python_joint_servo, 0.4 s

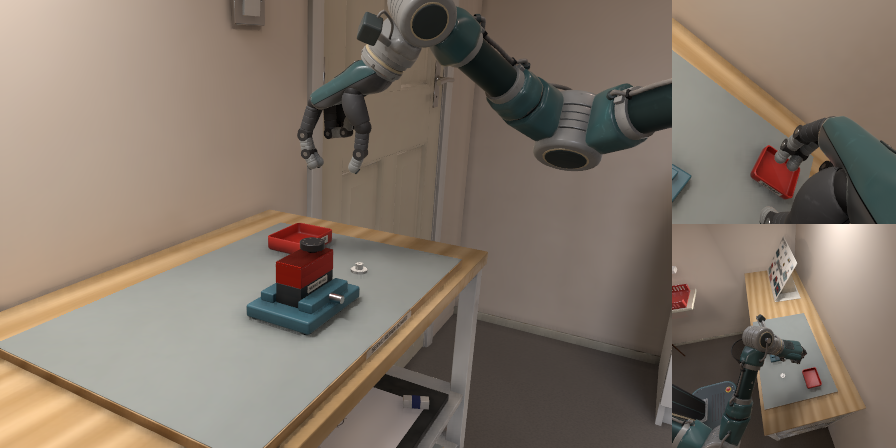R joints 61 35 -45 106 41 -98 47, 593 -116 168, 0 0 -100, 100 -2 0, 45, tips 15 18 124, 24 78 125, 6 78 125, -10 40 66, -21 39 59. Torso joints 630. Base. Camera 240 559 318, 44 -85 -30, -88 -47 2
arm.servo_j([1.069, 0.615, -0.791, 1.858, 0.720, -1.704, 0.828])
arm.gripper.move(0.045)
arm.move_thumb(0.015, 0.018, 0.124)
arm.move_index(0.024, 0.078, 0.125)
arm.move_middle(0.006, 0.078, 0.125)
arm.move_ring(-0.010, 0.040, 0.066)
arm.move_little(-0.021, 0.039, 0.059)
torso.move(0.630)
base.move(0.000, 0.000, 0.000)

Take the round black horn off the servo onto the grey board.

arm.servo_j([1.108, 0.433, -0.901, 1.905, 0.636, -1.838, 1.008])
arm.gripper.move(0.043)
arm.move_thumb(0.015, 0.017, 0.124)
arm.move_index(0.024, 0.076, 0.125)
arm.move_middle(0.006, 0.077, 0.125)
arm.move_little(-0.021, 0.039, 0.060)
